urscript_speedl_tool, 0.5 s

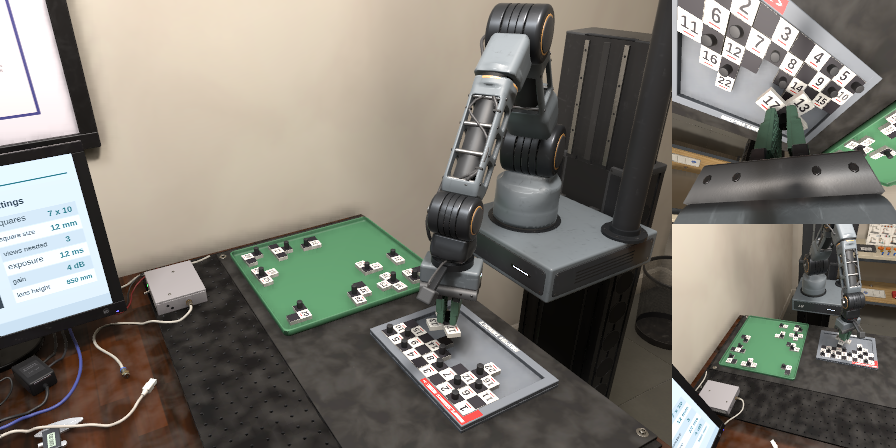R 174 576 784, 0 100 0, -93 0 37, 11. Base. Camera 1441, -2 45 89, 100 4 0

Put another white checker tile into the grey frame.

speedl(in_tool([0.039, -0.055, 0.047, -0.01, 0.00, -0.60]), a=5)
rq_move(255)
set_base([0.000, 0.000, 0.000])
